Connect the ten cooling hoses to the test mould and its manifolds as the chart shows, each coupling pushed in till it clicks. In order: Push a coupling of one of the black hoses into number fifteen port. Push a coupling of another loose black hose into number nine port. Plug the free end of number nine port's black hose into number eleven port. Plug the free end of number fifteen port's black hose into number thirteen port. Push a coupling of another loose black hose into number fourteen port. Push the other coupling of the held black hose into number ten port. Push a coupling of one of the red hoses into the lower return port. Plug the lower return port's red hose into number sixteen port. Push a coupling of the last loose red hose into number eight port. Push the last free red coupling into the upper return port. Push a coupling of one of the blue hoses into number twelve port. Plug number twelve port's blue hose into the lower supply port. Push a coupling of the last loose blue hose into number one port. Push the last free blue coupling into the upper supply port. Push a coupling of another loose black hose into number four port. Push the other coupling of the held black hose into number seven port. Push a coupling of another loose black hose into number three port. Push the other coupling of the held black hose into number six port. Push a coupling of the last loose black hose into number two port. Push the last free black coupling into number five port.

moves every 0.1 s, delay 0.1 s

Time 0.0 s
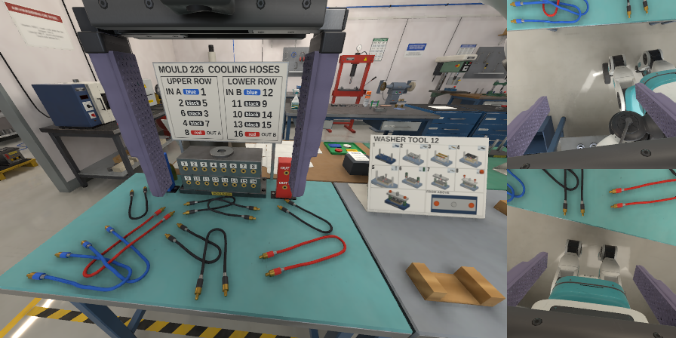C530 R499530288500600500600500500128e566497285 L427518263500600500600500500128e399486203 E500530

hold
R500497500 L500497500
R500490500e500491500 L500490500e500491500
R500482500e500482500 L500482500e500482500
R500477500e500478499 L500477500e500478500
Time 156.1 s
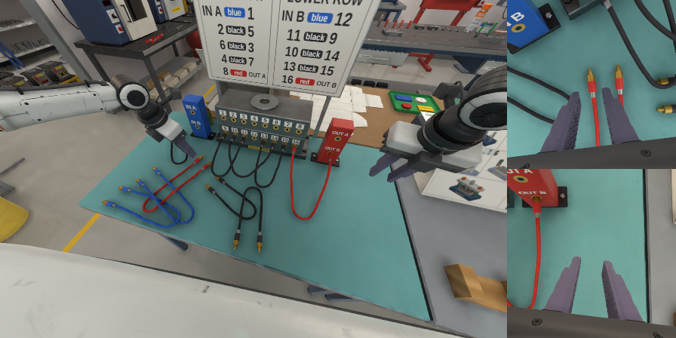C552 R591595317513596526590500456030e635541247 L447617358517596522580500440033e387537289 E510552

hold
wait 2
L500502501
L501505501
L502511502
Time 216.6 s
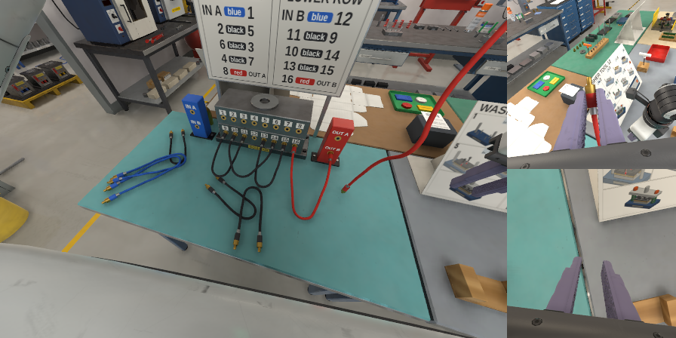C552 R632590303517596523580500440030e641538217 L595504323584546528533499405015e466496299 E510552

L485526491499499505500
L485527491498499505500
L485527491498499505500
L485528491498499505500e489498501
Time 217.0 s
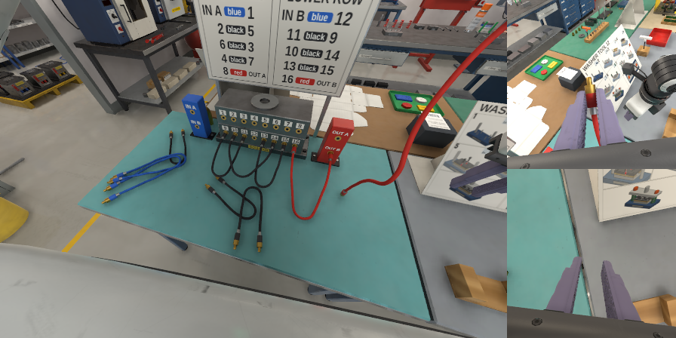C552 R632590303517596523580500440030e641538217 L588516319580553529534499406015e460496301 E510552

L485529492498499505500
L485528491498499505500
L485527491498498504500
L485527492498498505500
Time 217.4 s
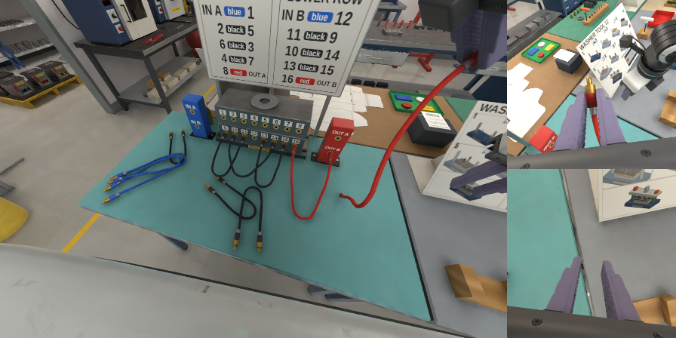C552 R632590303517596523580500440030e641538217 L581528315576559529536499407015e455495302 E510552

L485527492498498505500e494499500
L485527493498498505500
L484527495498497505500
L483527498497495506500
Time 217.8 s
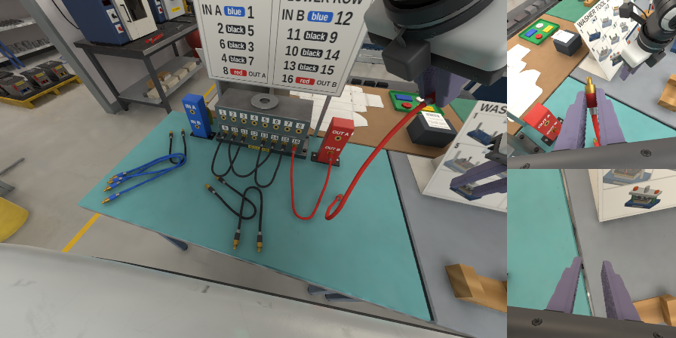C552 R632590304517596523580500440030e641538217 L575540312570564530539500408015e452496302 E510552

L483528499497494506500e499498499
L483529499497494507500
L483529500497494507500
L483528499497493506500
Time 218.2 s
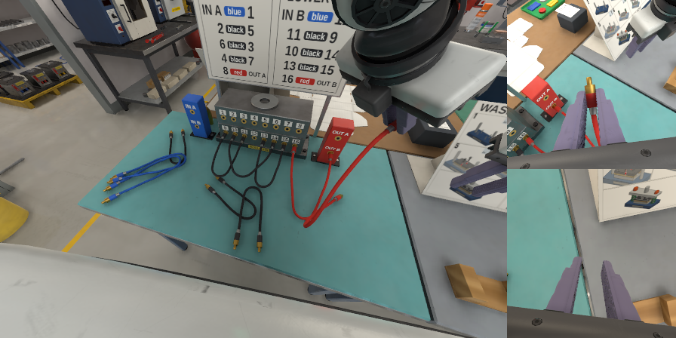C552 R632590304517596523580500440030e641538217 L567553311561572533547500412015e452496302 E510552

L483528500496493506500e502499499
L483528500496493506500
L483527502496493506500
L483526504496493506500
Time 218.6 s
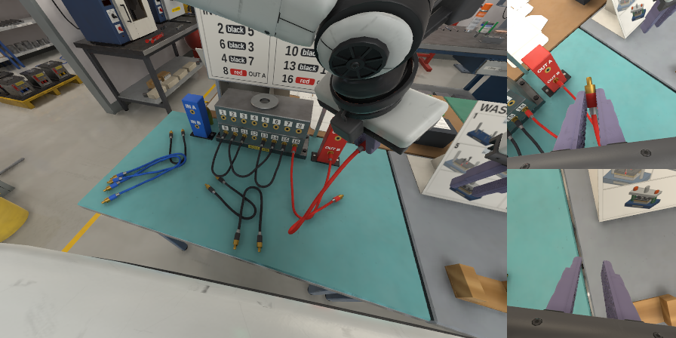C552 R632590304517596523580500440030e641538217 L559565311551579535557499418015e453496302 E510552

L484524507496492505500
L486522512497490504500
L488519517498489504500
L488518521498489504500
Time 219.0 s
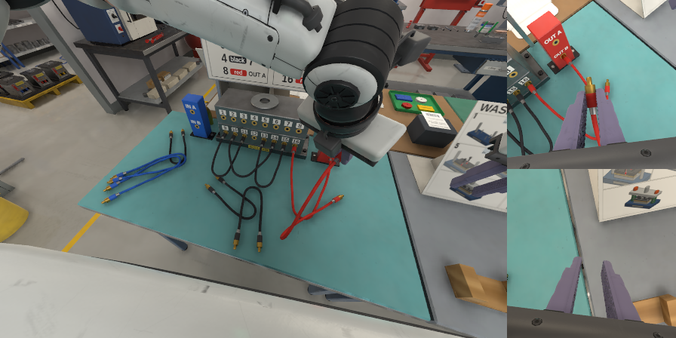C552 R632590304517596523580500440030e641538217 L553575316541584537567500426015e455499304 E510552

L489518522497489503500
L489518523497488502500e504506503
L489519524498488502500
L490518524498488502500
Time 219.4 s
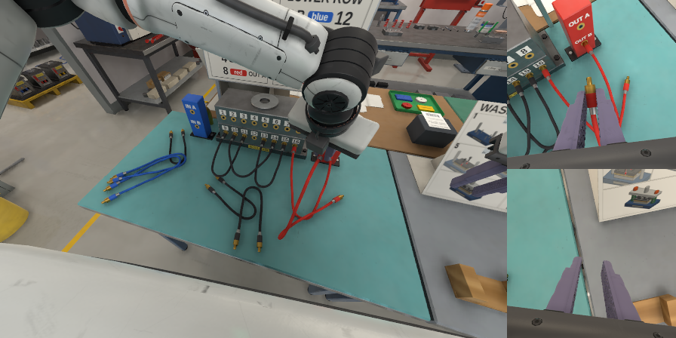C552 R632590304517596523580500440030e641538217 L548584325530587539579500439015e457503305 E510552

L490517524498488502500
L490517524497488502500
L489517524497488501500
L490517525497489501500
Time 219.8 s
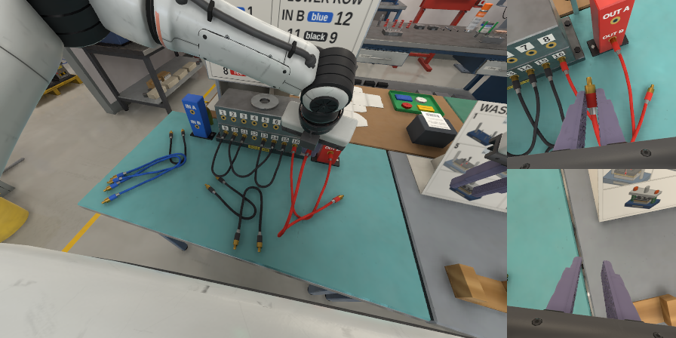C552 R632590304517596523580500440030e641538217 L543592336520590540589500455015e459508308 E510552

L492516526498490501500e507511503
L495513526498491501500
L498510525499493501500
L501506524500496500500
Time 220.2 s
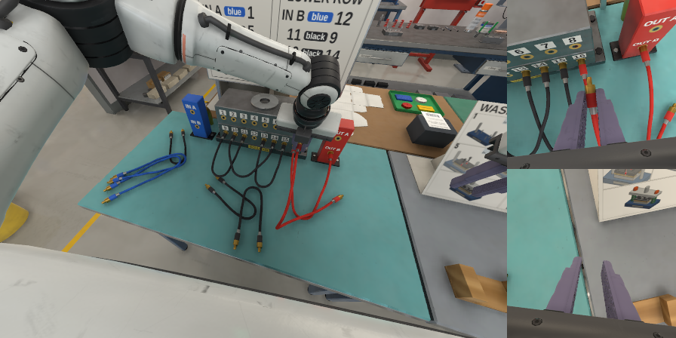C552 R632590303517596523580500440030e641538217 L540598348513591539595500469015e462514309 E510552

L503504521500498500500
L503501515
L502500509
hold
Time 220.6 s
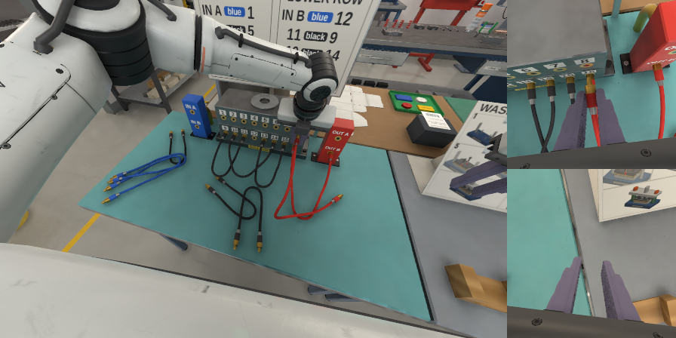C552 R632590303517596523580500440030e641538217 L541600355511592539596500471015e464518310 E510552

hold
L500500500
hold
hold
hold
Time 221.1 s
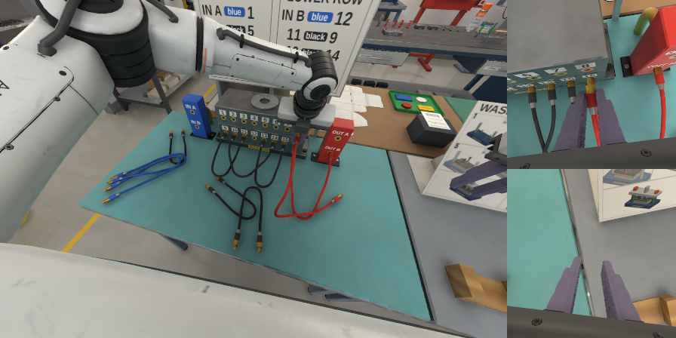C552 R632590304517596523580500440030e641538217 L542600356511591539596500471015e464518310 E510552

L500499501
L501498503500499500500
L502498503
L501499502
L501499503
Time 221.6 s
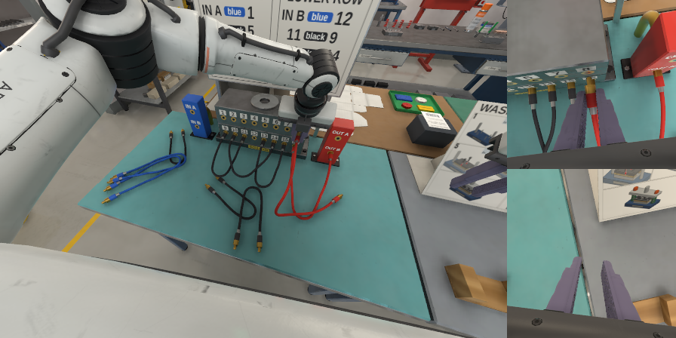C552 R632590303517596523580500440030e641538217 L542599357511591539596500472015e465518310 E510552

hold
L501500502
L500500502
L500500502
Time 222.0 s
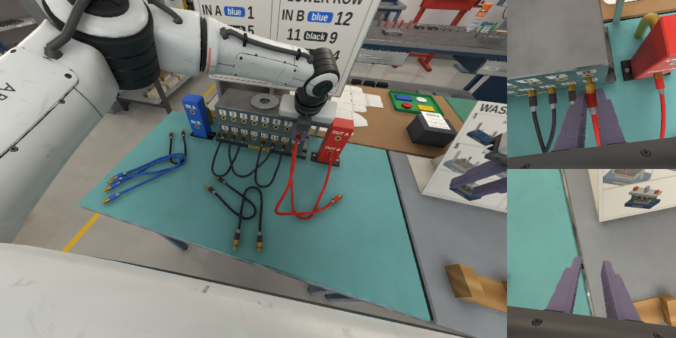C552 R632590304517596523580500440030e641538217 L542599358511591539596500472015e466518310 E510552

L500500502
L500500502
L501499502
L501499503
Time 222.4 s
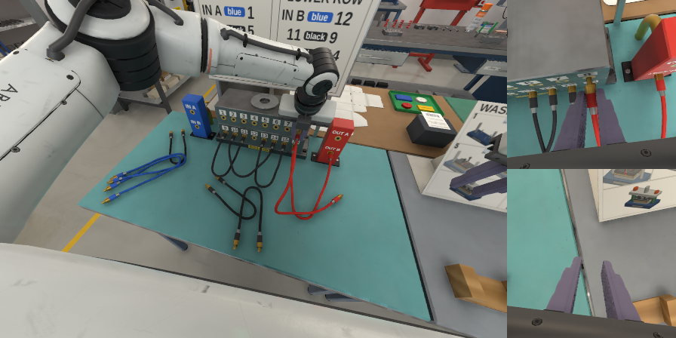C552 R632590304517596523580500440030e641538217 L542599359511591539596500472015e466519310 E510552

L501500503
L501499504
L501499503
L501499504
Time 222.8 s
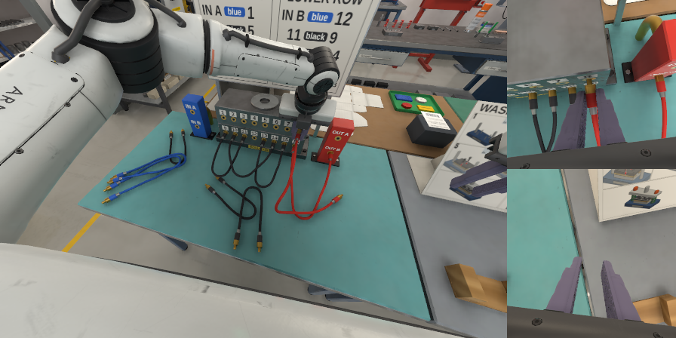C552 R632590304517596523580500440030e641538217 L543599360511592538596500472015e467520310 E510552

L501499504
L501499504
L501499504
L501499505
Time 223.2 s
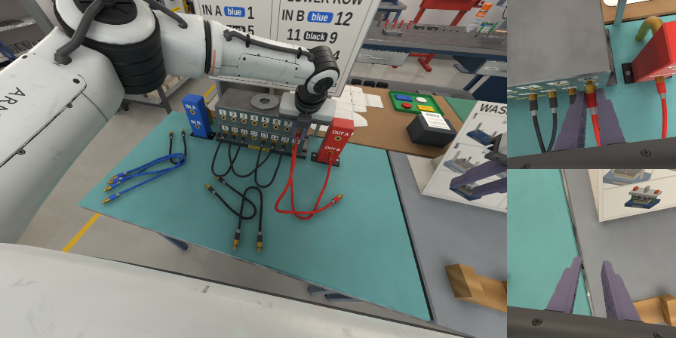C552 R632590304517596523580500440030e641538217 L543599360511592538596500472015e467520310 E510552

L502499506
L502499506
L502500507501500499500
L502500508
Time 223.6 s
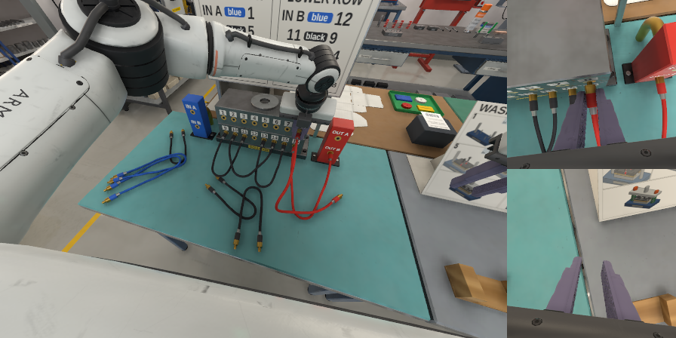C552 R632590304517596523580500440030e641538217 L543599361511592537596500472015e468521310 E510552

L502500508
L502499509
L503499509
L503499510
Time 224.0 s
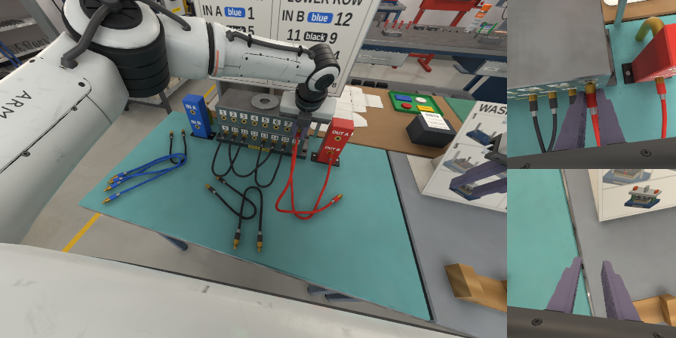C552 R632590304517596523580500440030e641538217 L543599361510592537596500472015e468521310 E510552

hold
L502499508
hold
hold
hold
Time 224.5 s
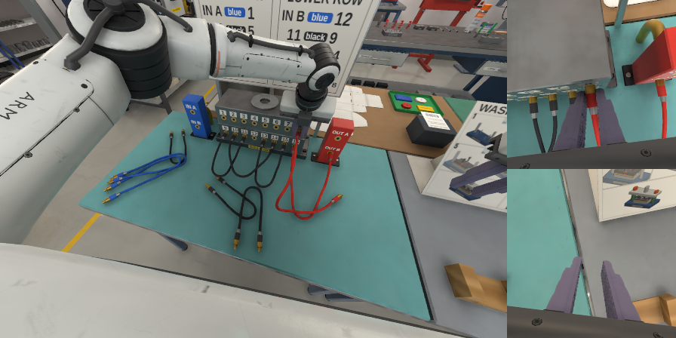C552 R632590304517596523580500440030e641538217 L543599362510592537596500472015e468521310 E510552

L500499503e499494499
L499499499
L499499497
L499499496
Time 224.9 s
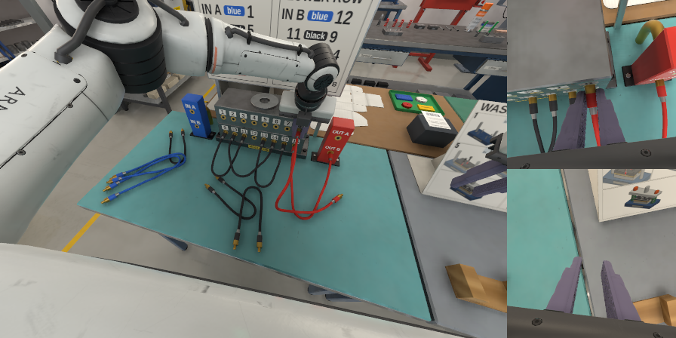C552 R632590303517596523580500440030e641538217 L543599361511592538596500472015e467519309 E510552

hold
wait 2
L500499497500500500515
L500499498500500500510
hold
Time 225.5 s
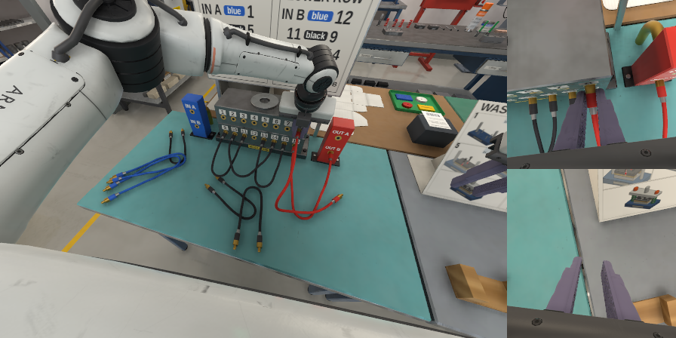C552 R632589303517596523580500440030e641538217 L543599361512591539596500472015e467519309 E510552

hold
hold
hold
hold
hold
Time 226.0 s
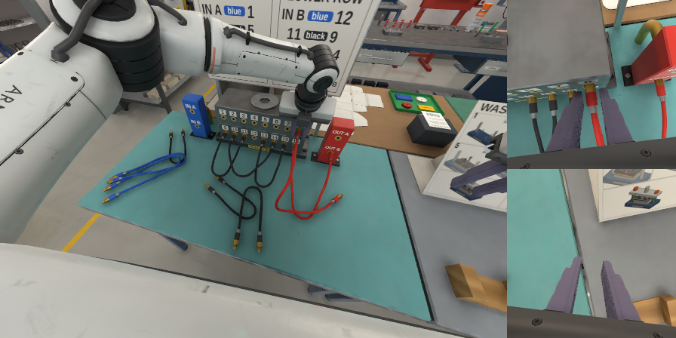C552 R632589304517596523580500440030e641538217 L543599361512591539596500472025e467519309 E510552

R499500500 L499496499
R497501500 L499491497
R493501501500501500500 L497484493
R489502502 L494479489500499501500
R487503502500501500500 L487476487500498501500
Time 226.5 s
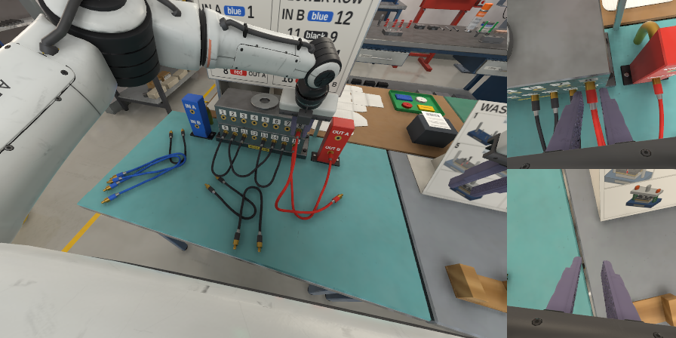C552 R630590304517596523580500440030e641539218 L542594359512591539596500472025e464515309 E510552

R487503501500502500500 L482476485499497500500
R486503502500502500500 L475478486499495500500e476477496
R486504503500502500500 L470481487499493500500
R486505502500503500500 L467487489499491500500
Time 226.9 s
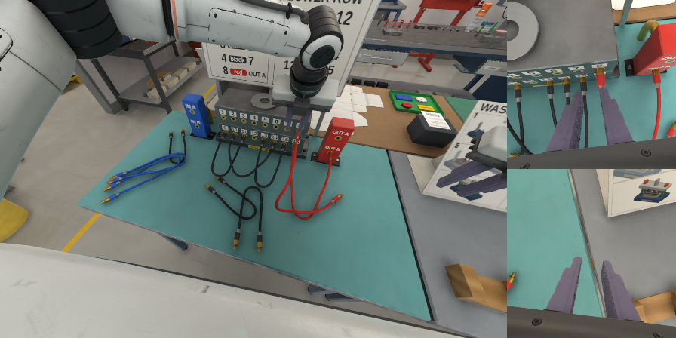C552 R624592305518596523578500438030e641539222 L533584353509591540598500478025e454505307 E510552

R486505501 L465493492499489501500
R486505502500502500500 L464498494499486501500
R486505503500503500504 L463501495498484501500e482491495
R486505503500503500500e499499511 L463503495498483500500
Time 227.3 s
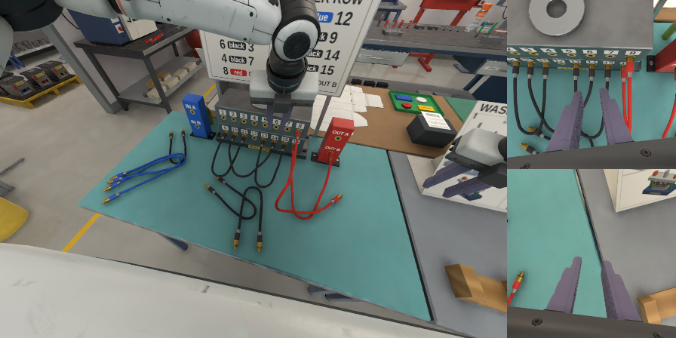C552 R617594306519596522576500435030e640541226 L518581349502592540600500496025e444501306 E510552

R486504502500502500500 L463504494498482500500
R486503502500502500500 L463503494498482501500
R486505502500502500497 L462503494498482501504
R486505503500503500500 L463503494499483500500
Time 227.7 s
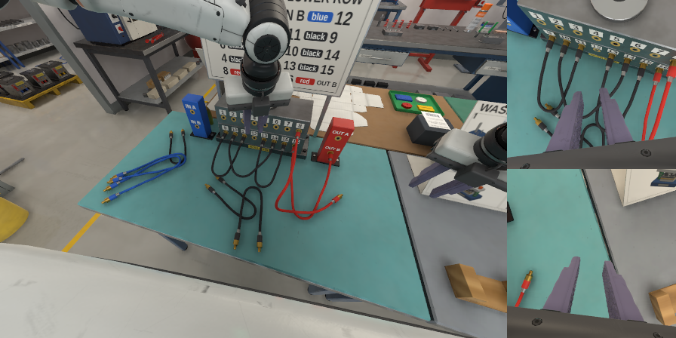C552 R611596307520596521573500432034e640541231 L501582347491593536597500523025e436499304 E510552

R486504502500503500500 L463503494499483500500e481496494
R486503501500502500500 L463503494499482500500
R486504501500502500500 L464502494498482500503
R486504502500503500500 L463503494498483500500
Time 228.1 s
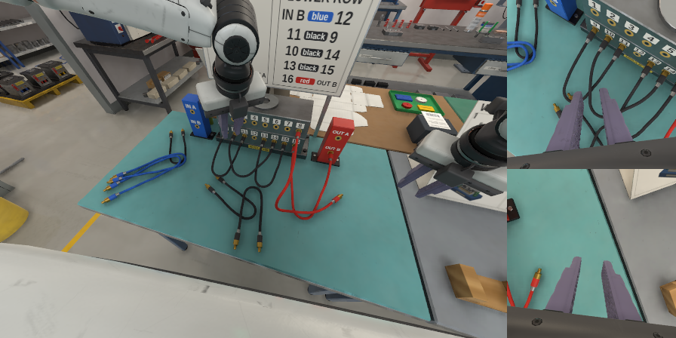C552 R605597307521596521570500429031e638542237 L485583344483593532588500548025e427498302 E510552

R486504502500503500500 L462503494499483500500
R486504502500502500500 L461504494499483500500e479499492
R486505502500502500505 L462504494499482499500
R486505502500502501500 L463503494499482499500
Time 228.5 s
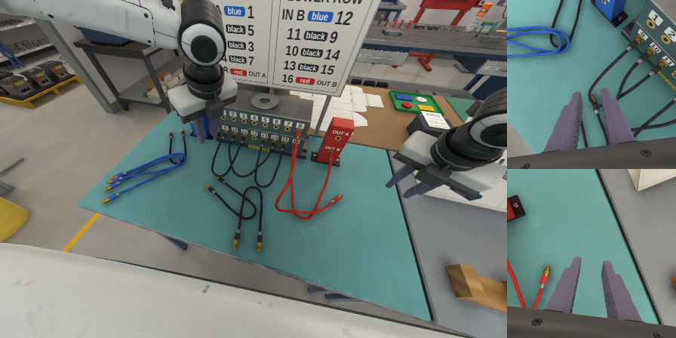C552 R599599308522596520568500426031e636543243 L468585342476594525572500569028e416499298 E510552

R486504502500503501500 L462502494499483500500e474513494
R486504502500503500500 L463502494499483500500
R485505502500502500500 L463502494499482499506e474515491
R486505503500502500497 L463502494499482499500
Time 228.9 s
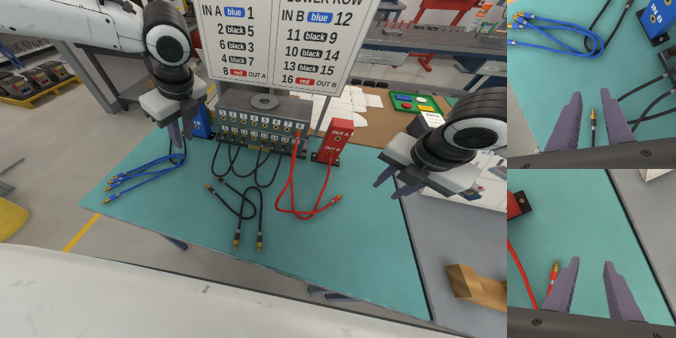C552 R593601309522596519564500424036e634545248 L452586339472595516551500586028e404504294 E510552

R486504503500502500500 L463504493499483500503e476515489
R485504502500503500500 L465507494500483500500
R486504502 L468511493500483500500
R486504502500502500500 L471513492500483500500e483517492
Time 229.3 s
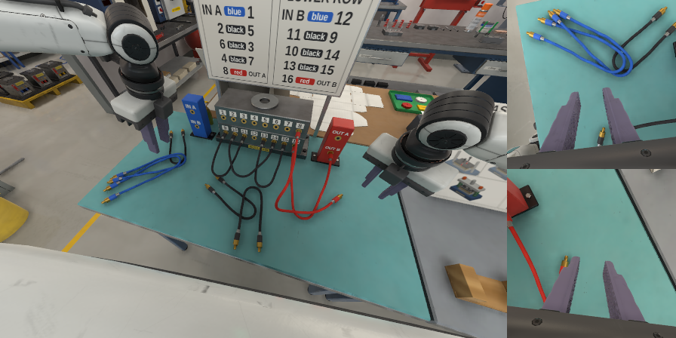C552 R586603310523596518561500421033e630546254 L436588336471595508526500597034e394510289 E510552

R487505501500503500500 L472514491500482501500
R487505502 L472515490500482501509
R487506502500502500500 L473515489500483500500
R487507502500502500500 L473515490500483500500
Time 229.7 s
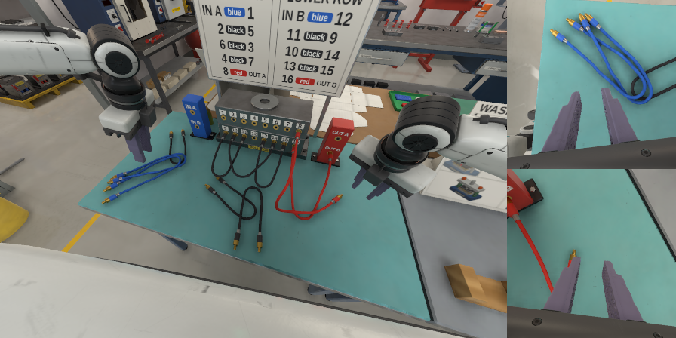C552 R580606311523596517559500419033e627548260 L424595332469595499499500600031e387517284 E510552

R488508503 L472516491500483500500e487517489
R490508503500501500500 L472516491500483501500
R490509503 L472515491500483501500e488517487
R491510503e494502507 L472514491500482500500
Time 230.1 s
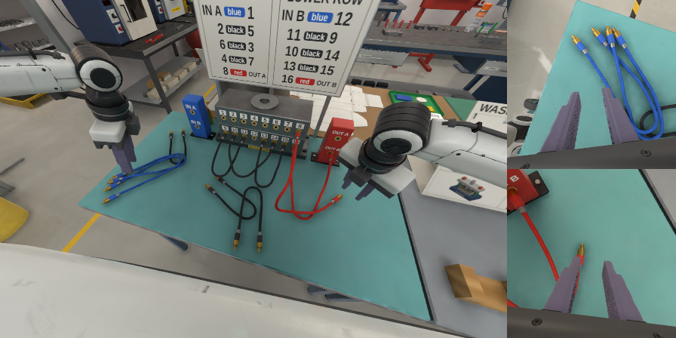C552 R575609312524596516557500418033e623551264 L411602328470595491473500596033e381524279 E510552

R493511504 L472513491500482500500e488516485
R495511504 L472513491500483500504
R497513503 L472515492500484500500
R498513503500501500500 L475518493500486501500
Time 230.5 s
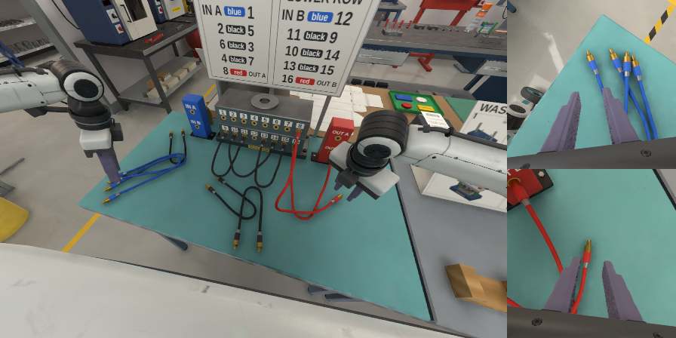C552 R573614314524596516557500418033e621552266 L399608324474595483448501586033e376530272 E510552

R499514503 L478522492500488501500
R501512503 L483523493500492500497
R501509502 L488522494500496500500
R501507502 L493516496
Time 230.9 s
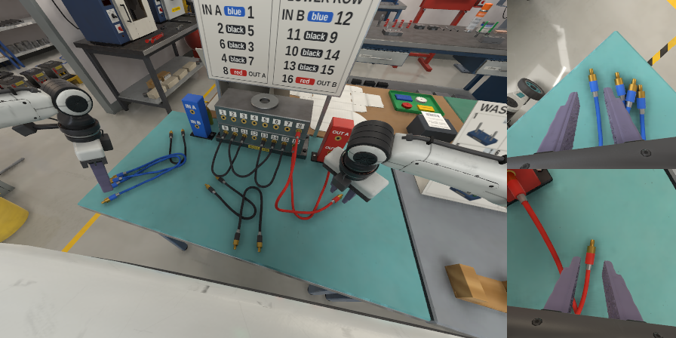C552 R572619315524596516556499417033e620554266 L390617321477595479436501576037e374534269 E510552

R501505501 L497511498
Le498505498
L500501500
L500500500
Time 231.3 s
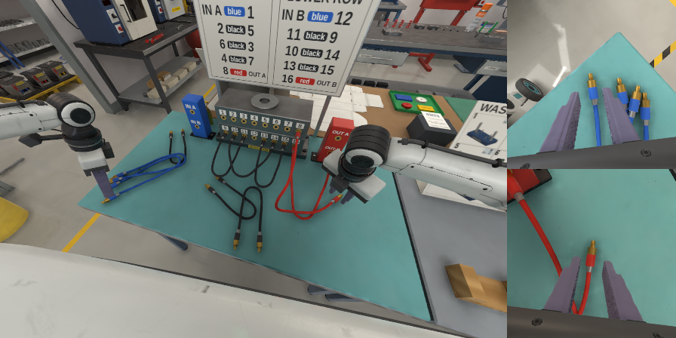C552 R573621315524596516556500417033e620555266 L389621320477595479435501576034e374535269 E510552

hold
hold
R501502501
R501505501
R502510502
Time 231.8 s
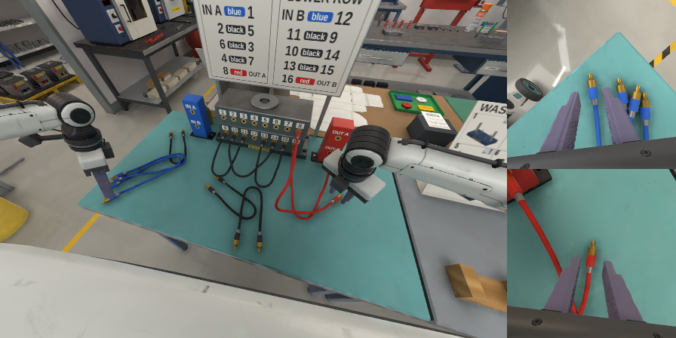C552 R573622316524596516556500417033e620555266 L389621320477595479435501576034e374535269 E510552

R502514503500499501500
R503515503
R503514502
R502510502
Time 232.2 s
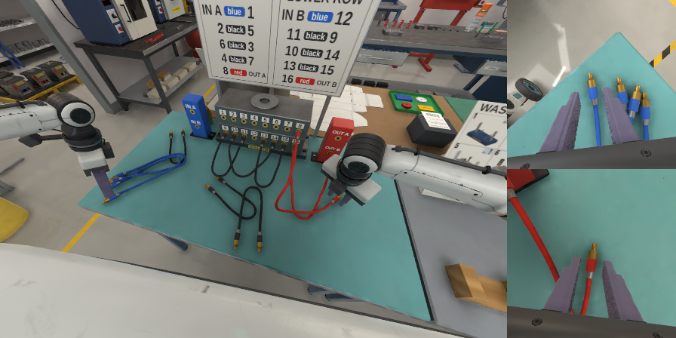C552 R574628317523596516557500418033e620558265 L389621320477595479435501576034e374535269 E510552

R501507502
R501505501
R501503500
R501502501
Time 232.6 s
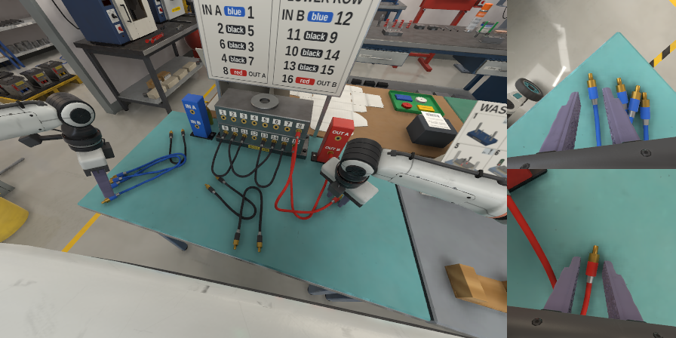C552 R575631317523596516557500418033e620559264 L389621320477595479435501576034e374535269 E510552

R501502501
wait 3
R500502501500500500467
hold
hold
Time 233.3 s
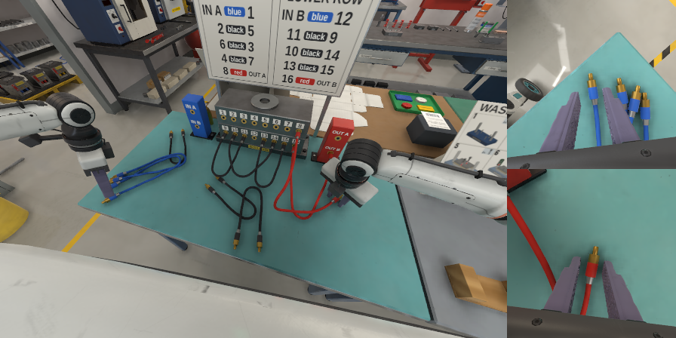C552 R575631318523596516557500418033e620559264 L389621321477595479435501576034e374535269 E510552

hold
hold
R501502500
hold
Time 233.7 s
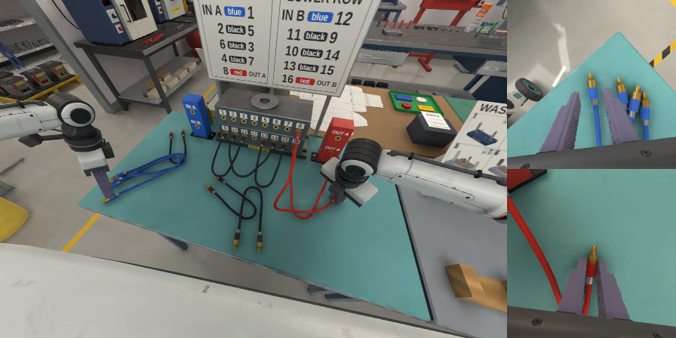C552 R575631318523596516557500418015e620559264 L389621320477595479435501576034e374535269 E510552

hold
R500498500
R500492500
R500482500500498500500e502489502
R499475501500496500500
R497472504500492500500
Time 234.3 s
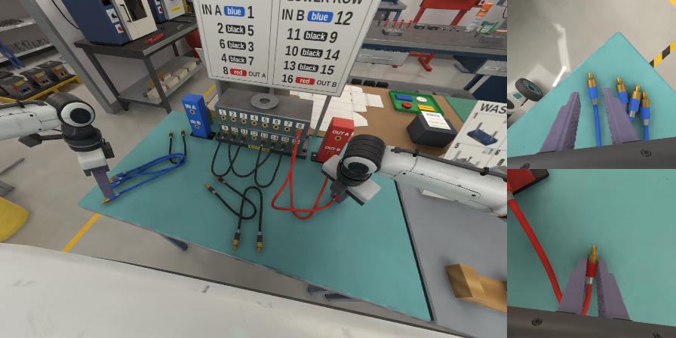C552 R575625318523596517559500419015e621555265 L389621320476595479435501576034e374535269 E510552

R496471507500488500500
R495471509500484500500
R494473510500482500500
R493475512500482500500
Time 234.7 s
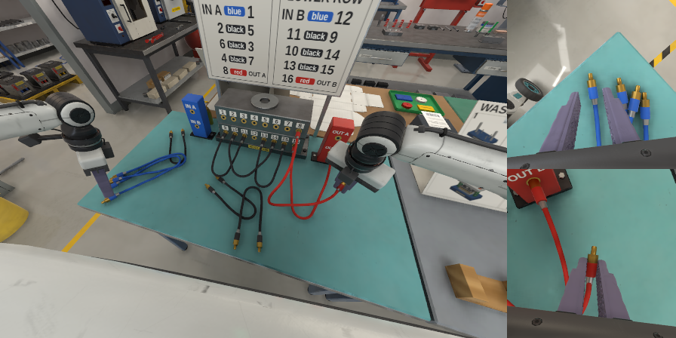C552 R573613321519596521574500433015e622550265 L389621320477595479435501576034e374535269 E510552

R494477514500483500500
R496478520500483500500
R498481525500483500500e497488505
R499486530500484500500
